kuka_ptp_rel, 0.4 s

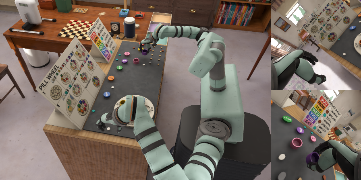R joints 18 93 15 116 97 -93 80, 513 -431 65, 0 0 -100, 95 -33 0, 30, tips 13 19 104, 18 61 105, 3 62 105. L joints 105 99 -52 116 124 -99 73, 509 298 209, 0 0 -100, -100 7 0, 45, tips 13 -11 105, 18 -69 106, 3 -68 105. Torso joints 112. Camera 325 713 881, 15 -68 -72, -98 -22 1

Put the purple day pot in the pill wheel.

R: PTP_REL {A1 30.60, A2 0.87, A3 -25.10, A4 4.22, A5 6.36, A6 -4.74, A7 4.88}
R: GRIP(16.0)
R: SET_thumb({thumb_x -1.4, thumb_y -13.8, thumb_z 5.7})
R: SET_index({index_x 0.0, index_y 9.5, index_z 3.7})
R: SET_middle({middle_x 0.6, middle_y 5.3, middle_z 1.7})
L: PTP_REL {A1 -0.65, A2 -0.05, A3 -0.24, A4 0.17, A5 -0.64, A6 0.75, A7 -0.25}
L: GRIP(45.6)
SET_torso({t1 2.6})
